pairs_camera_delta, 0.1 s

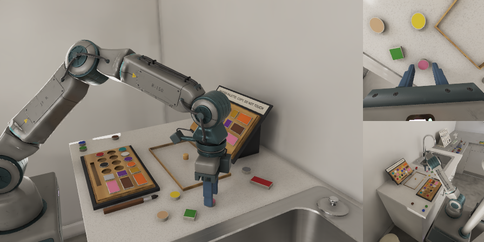R 73 182 678, 4 93 37, 34 -36 87, 40. Base. Camera 447, -4 -93 -36

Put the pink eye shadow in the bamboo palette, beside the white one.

position x=-2 y=+5 z=+2 | base forward=+0 left=+0 turn_left=+0.0
